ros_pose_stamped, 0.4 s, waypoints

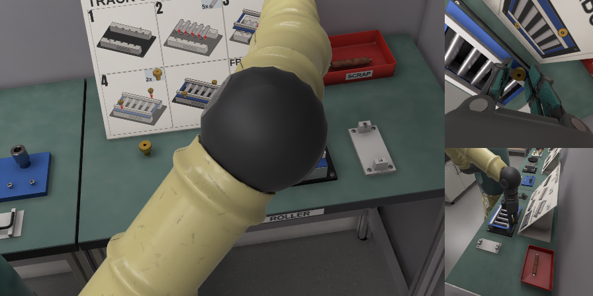R 780 28 934, 0 0 -100, 100 -8 0, 35. Camera 219 -543 1700, 38 55 -74, 77 -63 -7
pose: {position: {x: 0.7804, y: 0.0278, z: 0.9342}, orientation: {x: -0.734, y: -0.679, z: -0.002, w: 0.002}}
gripper: {position: 0.0351}

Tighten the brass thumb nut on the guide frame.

pose: {position: {x: 0.7803, y: 0.0282, z: 0.9345}, orientation: {x: -0.548, y: -0.836, z: -0.001, w: 0.002}}
